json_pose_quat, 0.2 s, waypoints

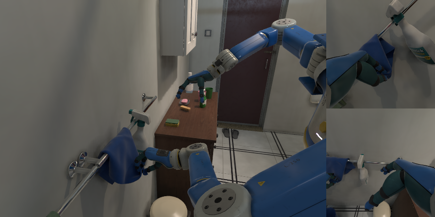R 554 -192 406, 12 56 -82, 98 -21 0, 96, tips 15 -12 123, 21 105 124, 4 106 126. L 644 101 218, 57 7 -82, -81 -11 -58, 2, tips 15 -37 124, 22 -52 126, 4 -55 123. Base. Camera 341 625 715, 35 -85 -39, -93 -38 -2
{"right": {"position": [0.554, -0.192, 0.406], "rotation": [0.187, -0.743, -0.599, -0.233], "gripper": 0.096, "thumb": [0.015, -0.012, 0.123], "index": [0.021, 0.105, 0.124], "middle": [0.004, 0.106, 0.126]}, "left": {"position": [0.644, 0.101, 0.218], "rotation": [0.226, -0.719, 0.626, -0.201], "gripper": 0.002, "thumb": [0.015, -0.037, 0.124], "index": [0.022, -0.052, 0.126], "middle": [0.004, -0.055, 0.123]}, "base": [0.000, 0.000, 0.000]}

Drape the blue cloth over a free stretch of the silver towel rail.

{"right": {"middle": [0.004, 0.106, 0.125]}, "left": {"position": [0.647, 0.101, 0.209], "gripper": 0.000, "thumb": [0.019, -0.065, 0.111], "index": [0.018, -0.028, 0.114], "middle": [0.005, -0.050, 0.121]}}
